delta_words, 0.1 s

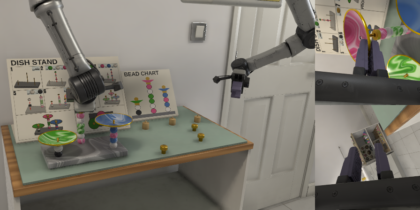R 352 334 1341, -26 44 -86, 13 90 42, 26. L -217 294 964, -26 50 82, 16 87 -47, 4. Base. Camera 1304, 2 29 96, 100 -5 0

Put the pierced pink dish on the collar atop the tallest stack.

L right 1 down 6 tipnear 1 tipright 1 close 4 B500500500
